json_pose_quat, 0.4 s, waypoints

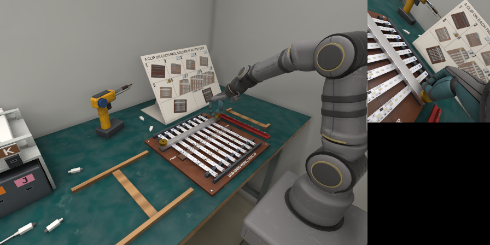R 504 -87 35, 0 1 -100, 98 18 0, 0, tips 24 46 97, 17 47 104, 4 53 106. Base. Camera 58 531 450, 62 -59 -52, -68 -73 2
{"arm": {"position": [0.504, -0.087, 0.035], "rotation": [0.003, -0.641, -0.768, -0.004], "gripper": 0.000, "thumb": [0.024, 0.046, 0.097], "index": [0.017, 0.047, 0.104], "middle": [0.004, 0.053, 0.106]}, "base": [0.000, 0.000, 0.000]}

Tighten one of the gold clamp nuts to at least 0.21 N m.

{"arm": {"position": [0.504, -0.088, 0.036], "rotation": [0.002, -0.670, -0.742, -0.005], "thumb": [0.018, 0.058, 0.089], "index": [0.017, 0.027, 0.094], "middle": [0.004, 0.038, 0.099]}}
